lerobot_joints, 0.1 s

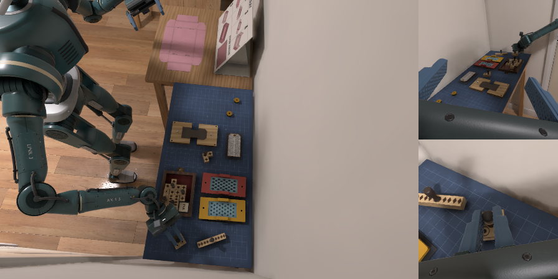R joints 13 73 -42 87 9 -56 -78, 443 -639 55, 44 -68 -59, -84 -54 0, 15. L joints 0 35 13 131 -72 64 -63, 374 154 332, 34 -94 -7, -89 -29 -34, 110. Torso joints 445. Base. Camera 503 -697 1016, 8 42 -90, 99 -9 5
{"right_j1.pos": 13.4, "right_j2.pos": 72.9, "right_j3.pos": -41.9, "right_j4.pos": 86.8, "right_j5.pos": 9.4, "right_j6.pos": -56.1, "right_j7.pos": -78.5, "right_grip.pos": 13, "left_j1.pos": -0.3, "left_j2.pos": 35.5, "left_j3.pos": 12.5, "left_j4.pos": 130.8, "left_j5.pos": -72.5, "left_j6.pos": 64.1, "left_j7.pos": -63.0, "left_grip.pos": 100, "t1.pos": 444.8, "forward.pos": 0.0, "left.pos": 0.0, "turn_left.pos": 0.0}

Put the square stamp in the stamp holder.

{"right_j1.pos": 14.0, "right_j2.pos": 77.6, "right_j3.pos": -40.7, "right_j4.pos": 91.7, "right_j5.pos": 14.0, "right_j6.pos": -58.2, "right_j7.pos": -80.1, "right_grip.pos": 8, "left_j1.pos": -0.3, "left_j2.pos": 35.5, "left_j3.pos": 12.5, "left_j4.pos": 130.8, "left_j5.pos": -72.5, "left_j6.pos": 64.1, "left_j7.pos": -63.1, "left_grip.pos": 100, "t1.pos": 444.9, "forward.pos": 0.0, "left.pos": -0.1, "turn_left.pos": 0.0}
